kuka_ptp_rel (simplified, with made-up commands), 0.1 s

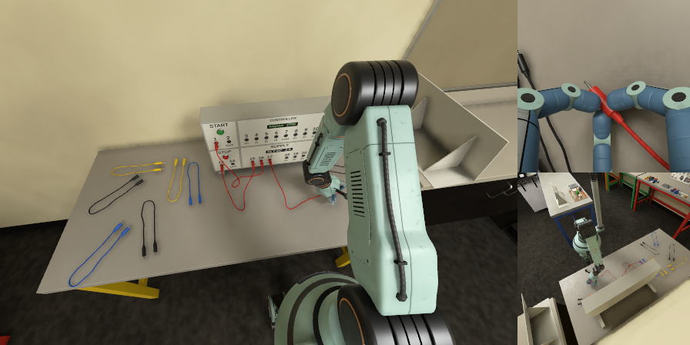R joints 6 48 120 -89 34 -13, 405 -188 27, 4 -58 -81, -6 81 -58, 10, tips 0 -12 131, 12 5 132, -13 5 132. Torso joints 320. Base. Head -9 54. Camera 40 199 762, 58 -9 -81, -15 -99 0

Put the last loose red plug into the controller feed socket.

PTP_REL {A1 0.00, A2 -0.08, A3 -0.13, A4 0.34, A5 0.00, A6 -0.41}
GRIP(0.0)
